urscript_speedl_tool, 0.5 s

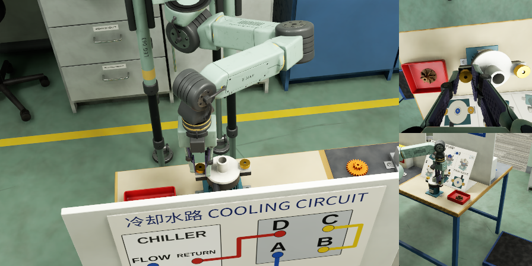R -49 994 812, 0 100 0, 100 0 0, 23. Camera 1115, -4 73 68, 100 5 0

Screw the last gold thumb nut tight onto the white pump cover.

speedl(in_tool([0.001, 0.000, 0.000, 0.00, 0.00, 0.43]), a=5)
rq_move(226)
